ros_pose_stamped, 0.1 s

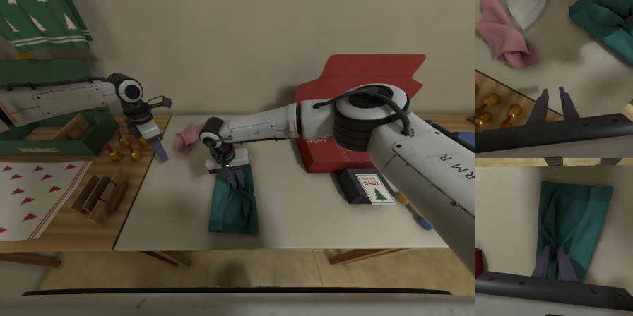R 453 -6 36, 0 -25 -97, 1 97 -25, 20. L 541 283 100, 0 0 -100, -77 -64 0, 28. Base. Head 0 50. Camera 147 0 552, 64 0 -77, 0 -100 0
right_pose: {position: {x: 0.4532, y: -0.0059, z: 0.0362}, orientation: {x: -0.003, y: -0.992, z: 0.125, w: 0.001}}
right_gripper: {position: 0.0204}
left_pose: {position: {x: 0.5409, y: 0.2835, z: 0.1004}, orientation: {x: -0.904, y: 0.427, z: 0.000, w: 0.000}}
left_gripper: {position: 0.0282}
base: {forward: 0.0000, left: 0.0000, turn_left: 0.000}
head: {pan: -0.001, tilt: 0.871}

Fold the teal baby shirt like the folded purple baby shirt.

right_pose: {position: {x: 0.4531, y: -0.0014, z: 0.0440}, orientation: {x: -0.003, y: -0.997, z: 0.080, w: 0.001}}
right_gripper: {position: 0.0214}
left_pose: {position: {x: 0.5408, y: 0.2835, z: 0.1004}, orientation: {x: -0.904, y: 0.427, z: 0.000, w: 0.000}}
base: {forward: 0.0000, left: 0.0001, turn_left: 0.000}
head: {pan: -0.002, tilt: 0.870}
